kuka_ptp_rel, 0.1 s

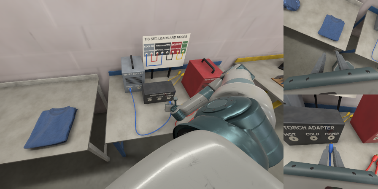R joints 34 74 -102 119 -14 -78 -44, 382 -559 897, 56 -51 -66, -67 -74 1, 17. L joints 37 85 -31 131 -97 76 47, 481 416 1221, 35 -16 -92, 2 -98 18, 42. Torso joints 928. Base. Head -37 50. Camera 114 -46 1649, 51 -39 -77, -60 -80 0

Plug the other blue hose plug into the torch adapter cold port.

R: PTP_REL {A1 0.48, A2 -0.52, A3 0.11, A4 -0.30, A5 -0.78, A6 1.86, A7 -1.95}
R: GRIP(0.0)
